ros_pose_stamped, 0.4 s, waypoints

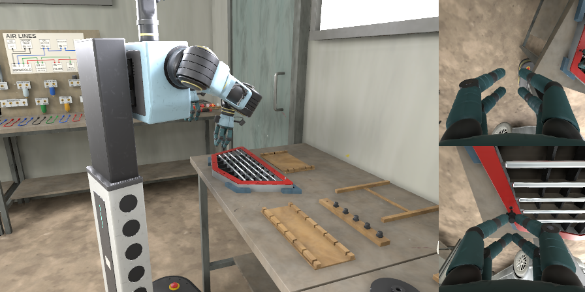R 417 118 72, -24 9 -97, -34 -94 0, 8, tips 19 -12 131, 19 12 131, -19 6 130, -19 -6 130. L 398 323 163, 0 0 -100, 0 -100 0, 20, tips 19 18 131, 19 -18 131, -19 -18 131, -19 18 131. Base. Camera -405 -937 467, 59 76 -29, 79 -62 -2
right_pose: {position: {x: 0.4174, y: 0.1181, z: 0.0723}, orientation: {x: -0.977, y: 0.171, z: 0.127, w: 0.024}}
right_gripper: {position: 0.0076}
right_thumb: {thumb_x: 0.0187, thumb_y: -0.0117, thumb_z: 0.1309}
right_index: {index_x: 0.0186, index_y: 0.0121, index_z: 0.1312}
right_middle: {middle_x: -0.0186, middle_y: 0.0063, middle_z: 0.1299}
right_ring: {ring_x: -0.0186, ring_y: -0.0057, ring_z: 0.1301}
left_pose: {position: {x: 0.3982, y: 0.3225, z: 0.1628}, orientation: {x: 1.000, y: 0.000, z: -0.001, w: 0.001}}
left_gripper: {position: 0.0203}
left_thumb: {thumb_x: 0.0185, thumb_y: 0.0185, thumb_z: 0.1312}
left_index: {index_x: 0.0186, index_y: -0.0180, index_z: 0.1310}
left_middle: {middle_x: -0.0186, middle_y: -0.0183, middle_z: 0.1313}
left_ring: {ring_x: -0.0186, ring_y: 0.0184, ring_z: 0.1312}
base: {forward: 0.0000, left: 0.0000, turn_left: 0.000}

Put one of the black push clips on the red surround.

right_pose: {position: {x: 0.4190, y: 0.1185, z: 0.0615}, orientation: {x: -0.977, y: 0.171, z: 0.126, w: 0.028}}
right_gripper: {position: 0.0000}
right_thumb: {thumb_x: 0.0187, thumb_y: -0.0058, thumb_z: 0.1285}
right_index: {index_x: 0.0186, index_y: 0.0019, index_z: 0.1270}
right_middle: {middle_x: -0.0186, middle_y: -0.0003, middle_z: 0.1268}
right_ring: {ring_x: -0.0186, ring_y: 0.0009, ring_z: 0.1269}
left_pose: {position: {x: 0.3983, y: 0.3223, z: 0.1629}, orientation: {x: 1.000, y: 0.000, z: -0.001, w: 0.000}}
left_gripper: {position: 0.0204}
left_thumb: {thumb_x: 0.0185, thumb_y: 0.0187, thumb_z: 0.1313}
left_index: {index_x: 0.0186, index_y: -0.0186, index_z: 0.1310}
left_middle: {middle_x: -0.0186, middle_y: -0.0182, middle_z: 0.1313}
left_ring: {ring_x: -0.0186, ring_y: 0.0189, ring_z: 0.1310}
